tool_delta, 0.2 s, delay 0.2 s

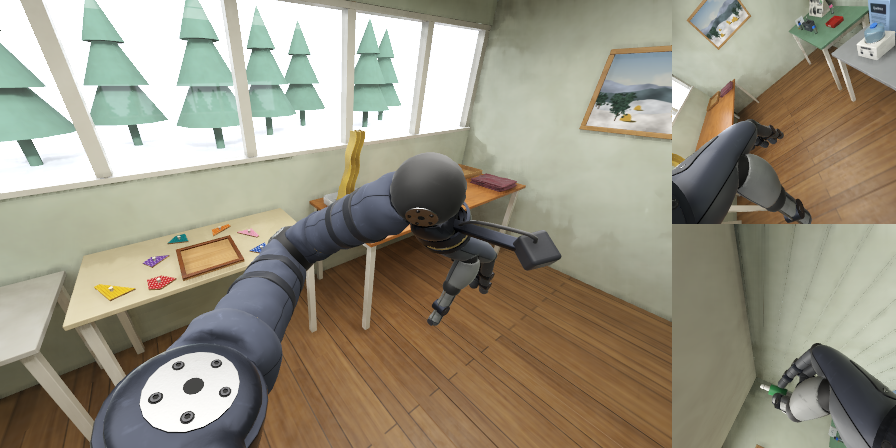R 597 -246 -61, 65 -39 65, 71 0 -71, 0, tips 15 37 124, 16 60 125, 6 45 66, -10 42 59, -22 41 53. L 187 293 306, 0 100 0, -82 0 -57, 96, tips 15 12 123, 21 -106 124, 4 -106 125, -13 -107 122, -28 -104 102. Base. Head 55 28. Camera 883, 0 47 88, 100 0 0

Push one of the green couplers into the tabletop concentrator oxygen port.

R499500501500500500499t500504499i500496499m500500500r500500500l500500500 L500499500500500500500 B585500500
